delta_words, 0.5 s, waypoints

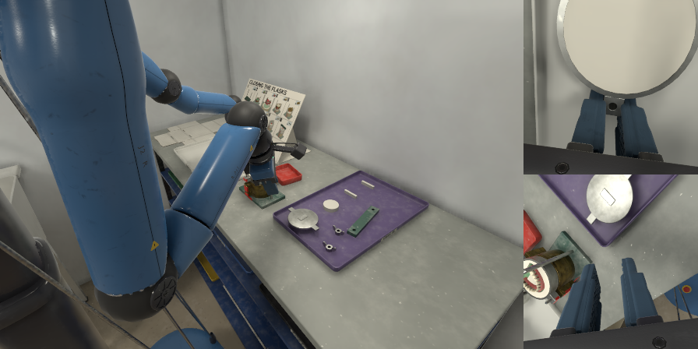R 4 391 587, 19 91 37, -1 38 -93, 24. L -131 549 1057, 0 100 0, -85 0 -53, 16. Base. Camera 580, -3 52 85, 100 6 0

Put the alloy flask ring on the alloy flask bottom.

R near 1 tipaway 0 L up 24 near 1 tipaway 0 close 15 B500500500
